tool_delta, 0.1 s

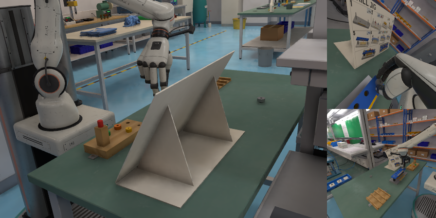R -27 364 1070, -1 100 -1, -27 -1 -96, 18, tips 19 44 176, 34 82 177, 9 84 178, -14 61 80, -31 60 72. Base. Camera 465, -3 37 93, 100 7 0

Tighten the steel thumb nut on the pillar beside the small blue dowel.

R499500500501499521485t511524493i497489496m499487494r500500499l501500500 B500500500
